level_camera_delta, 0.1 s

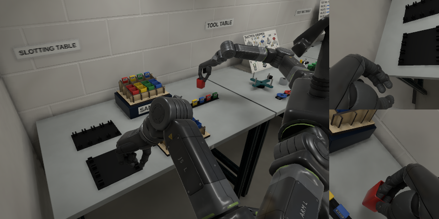R 224 493 1120, -3 100 3, -77 -4 64, 0, tips 15 40 124, 24 54 125, 6 53 126, -10 42 56, -22 42 51. L -81 431 414, 0 100 0, 93 0 -36, 10, tips 15 -34 125, 24 -59 125, 6 -59 126, -10 -40 66, -21 -39 60. Base. Camera 634, -1 53 85, 100 1 0

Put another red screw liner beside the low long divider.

R474494446501504501500t502514495i499494498m500493497r500500500l501499500 L500500500500500500499t500500500i500500500m500500500r500500500l500500500 B500500500
